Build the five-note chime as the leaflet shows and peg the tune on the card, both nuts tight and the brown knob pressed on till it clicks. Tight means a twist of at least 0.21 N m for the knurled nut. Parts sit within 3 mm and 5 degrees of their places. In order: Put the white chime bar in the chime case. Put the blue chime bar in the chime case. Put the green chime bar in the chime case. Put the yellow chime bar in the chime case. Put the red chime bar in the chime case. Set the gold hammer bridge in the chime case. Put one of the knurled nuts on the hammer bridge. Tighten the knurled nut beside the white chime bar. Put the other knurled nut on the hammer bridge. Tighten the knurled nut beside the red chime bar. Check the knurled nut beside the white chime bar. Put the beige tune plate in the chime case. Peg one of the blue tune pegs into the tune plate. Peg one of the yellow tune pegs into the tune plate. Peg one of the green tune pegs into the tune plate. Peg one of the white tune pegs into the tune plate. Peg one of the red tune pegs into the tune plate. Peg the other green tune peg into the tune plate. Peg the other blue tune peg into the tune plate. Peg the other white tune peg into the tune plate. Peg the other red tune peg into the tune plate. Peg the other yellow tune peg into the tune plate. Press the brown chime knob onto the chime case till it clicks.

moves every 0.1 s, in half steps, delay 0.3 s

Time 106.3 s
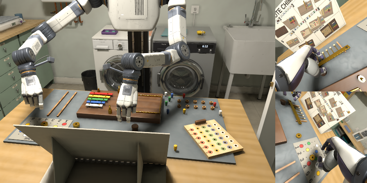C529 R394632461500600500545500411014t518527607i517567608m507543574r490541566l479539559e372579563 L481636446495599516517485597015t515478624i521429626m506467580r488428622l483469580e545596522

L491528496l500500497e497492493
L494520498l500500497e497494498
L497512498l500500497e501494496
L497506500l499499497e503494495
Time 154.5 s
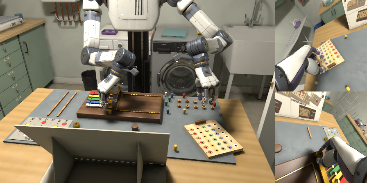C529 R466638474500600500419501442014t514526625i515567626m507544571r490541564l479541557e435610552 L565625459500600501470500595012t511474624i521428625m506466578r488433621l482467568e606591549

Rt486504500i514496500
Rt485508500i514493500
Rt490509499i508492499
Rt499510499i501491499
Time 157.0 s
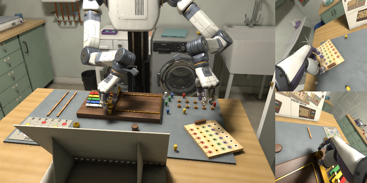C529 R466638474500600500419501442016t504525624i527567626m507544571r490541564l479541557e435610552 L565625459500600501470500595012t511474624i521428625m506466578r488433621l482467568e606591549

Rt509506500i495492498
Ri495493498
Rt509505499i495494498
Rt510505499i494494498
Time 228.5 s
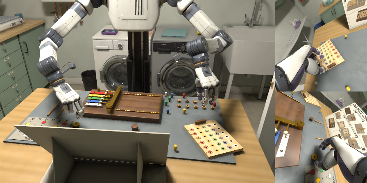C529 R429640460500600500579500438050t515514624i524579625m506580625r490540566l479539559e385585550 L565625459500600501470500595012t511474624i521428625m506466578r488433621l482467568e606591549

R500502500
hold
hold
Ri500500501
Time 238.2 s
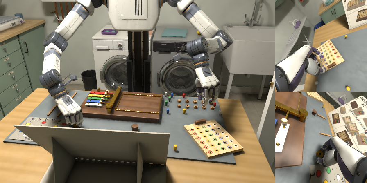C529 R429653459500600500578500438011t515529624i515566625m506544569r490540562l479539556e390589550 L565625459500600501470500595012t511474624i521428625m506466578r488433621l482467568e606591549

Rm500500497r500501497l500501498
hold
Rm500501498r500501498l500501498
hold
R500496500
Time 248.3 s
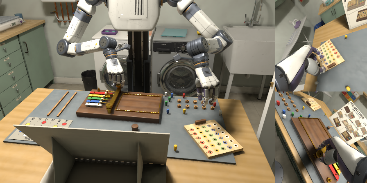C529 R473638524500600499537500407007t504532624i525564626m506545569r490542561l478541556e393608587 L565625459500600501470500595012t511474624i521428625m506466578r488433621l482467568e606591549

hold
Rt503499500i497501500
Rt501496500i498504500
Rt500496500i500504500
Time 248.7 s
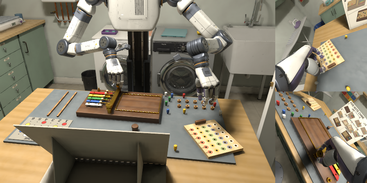C529 R472638524500600499537500407011t512529624i518567626m506545569r490542561l478541556e392608587 L565625459500600501470499595012t511474624i521428625m506466578r488433621l482467568e606591549

Rt495498500i505502500
Rt489501500i511498500
Rt485506500i515494500
Rt487508500i512492500
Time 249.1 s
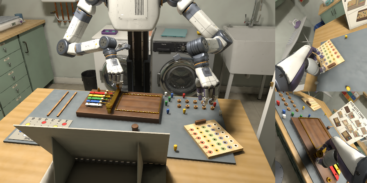C529 R472638524500600499537500407017t514526625i515571625m506545569r490542561l478541556e392608587 L565625459500600500470500595012t511474624i521428625m506466578r488433621l482467568e606591549

Rt495509499i505492499
Rt503510499i497491498
Rt508511499i494490498
Rt509506500
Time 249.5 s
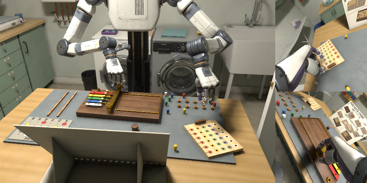C529 R472638524500600499537500407009t498531625i531564626m506545569r490542561l478541556e392608587 L565625459500600501470500595012t511474624i521428625m506466578r488433621l482467568e606591549

Rt509505500i495493498
Rt509505499
Rt510505499i494493497
Rt511505498i493493497
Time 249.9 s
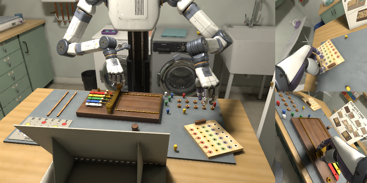C529 R473638524500600499537500407002t501536624i529561626m506545569r490542561l478541556e393608587 L565625459500600501470500595012t511474624i521428625m506466578r488433621l482467568e606591549

Rt512506498i493493497
Rt512507498i493492497
Rt511509497i494491497
R500500500t509510497
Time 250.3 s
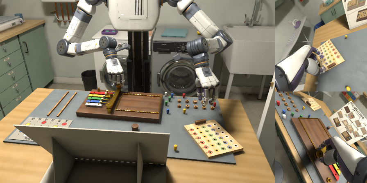C529 R473638524500600499537500407008t505532624i524565626m506545569r490542561l478541556e393608587 L565625459500600501470499595012t511474624i521428625m506466578r488433621l482467568e606591549

Rt504500500i497500500
Rt502497500i498502500
Rt501496500i499504500
Rt498497500i503503500
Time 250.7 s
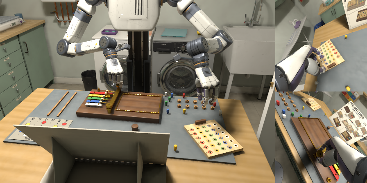C529 R472638524500600499537500407012t513528624i516567625m506545569r490542561l478541556e392608587 L565625459500600501470500595012t511474624i521428625m506466578r488433621l482467568e606591549

Rt491500500i509500500
Rt486505500i514496500
Rt485508500i513492500
Rt492509499i508492499
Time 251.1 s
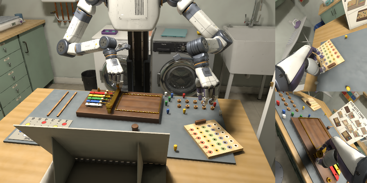C529 R472638524500600499537500407018t513525625i517571626m506545569r490542561l478541556e393608587 L565625459500600501470500595012t511474624i521428625m506466578r488433621l482467568e606591549

Rt500509499i500491498
Rt507510499i495490498
Rt509510499i494490498
Rt509506500i495493498
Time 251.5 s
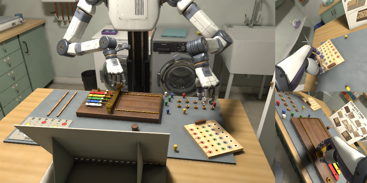C529 R472638524500600499537500407006t498533624i531563625m506545569r490542561l478541556e393609587 L565625459500600501470500595012t511474624i521428625m506466578r488433621l482467568e606591549

Rt509505500i495493498
Rt510505499i494494497
Rt511505498i494494497
Rt512506498i493493497
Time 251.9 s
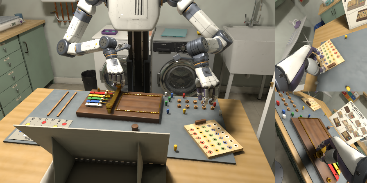C529 R473638524500600499537500407003t501535624i529561626m506545569r490542561l478541556e393609587 L565625459500600501470500595012t511474624i521428625m506466578r488433621l482467568e606591549

Rt512507498i493493498
Rt512509498i494492498
Rt510510497i495491497
Rt508511497i497490497
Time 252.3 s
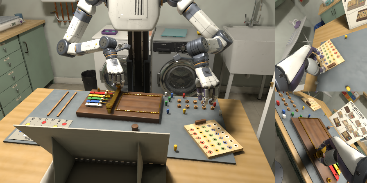C529 R473638524500600499537500407010t506530624i523565626m506545569r490542561l478541556e393609587 L565625459500600501470499595012t511474624i521428625m506466578r488433621l482467568e606591549

Rt503499499i497501499
Rt501496500i499504500
Rt499496500i501504500
Rt494499500i507501500
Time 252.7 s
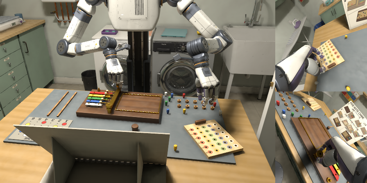C529 R472638524500600499537500407013t514528625i515567626m506545569r490542561l478541556e393608587 L565625459500600501470500595012t511474624i521428625m506466578r488433621l482467568e606591549

R500500500t488503500i512497500
Rt485507500i514493500
Rt489508500i510492500
Rt497509499i503492499
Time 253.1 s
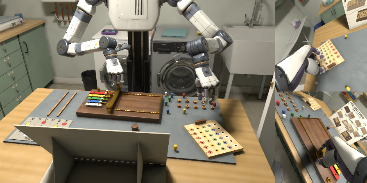C529 R472638524500600499537500407017t511525624i519570625m506545569r490542561l478541556e393608587 L565625459500600501470500595012t511474624i521428625m506466578r488433621l482467568e606591549

Rt505510499i497491498
Rt508511499i494490498
Rt509506500i495492498
Ri495493498
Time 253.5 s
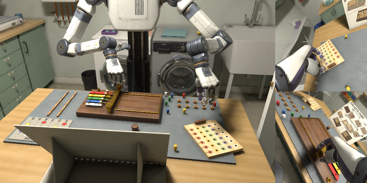C529 R472638524500600499537500407004t499534624i531562625m506545569r490542561l478541556e393608587 L565625459500600501470500595012t511474624i521428625m506466578r488433621l482467568e606591549

Rt510506499i495493497
Rt511505499i494493497
Rt511506498i493493497
Rt512507498i493493497
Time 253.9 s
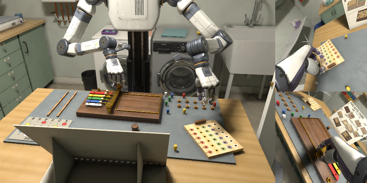C529 R473638524500600499537500407004t501534624i528562626m506545569r490542561l478541556e393608587 L565625459500600501470500595012t511474624i521428625m506466578r488433621l482467568e606591549

Rt512508497i493492497
Rt511509497i494491497
Rt510510497
Rt504500500i497500500
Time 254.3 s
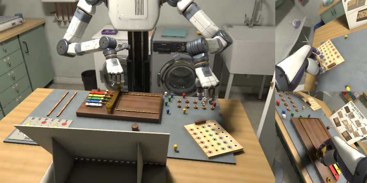C529 R472638524500600499537500407011t507530625i521566626m506545569r490542561l478541556e393608587 L565625459500600501470500595012t511474624i521428625m506466578r488433621l482467568e606591549

Rt502497500i499503500
Rt501496500i500504500
Rt497498500i504502500
Rt490501500i510499500
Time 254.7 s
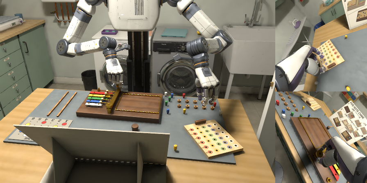C529 R472638523500600499537500407014t513527625i515568626m506545569r490542561l478541556e392608587 L565625459500600501470500595012t511474624i521428625m506466578r488433621l482467568e606591549

Rt485506500i514495500
Rt486508500i513492500
Rt494509499i507492499
Rt502510499i499491498
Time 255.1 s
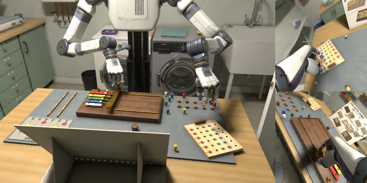C529 R473638524500600499537500407017t507525625i522570626m506545569r490542561l478541556e393608587 L565625459500600501470500595012t511474624i521428625m506466578r488433621l482467568e606591549

Rt508511499i494490498
Rt510507500
Ri495492498
Rt510506500i495492498
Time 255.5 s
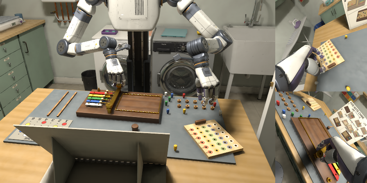C529 R472638524500600499537500407003t499535624i531562625m506545569r490542561l478541556e393608587 L565625459500600501470500595012t511474624i521428625m506466578r488433621l482467568e606591549

Rt510506499i494492497
Rt511506498i493493497
Rt512507498i493492497
Rt511508498i493492497
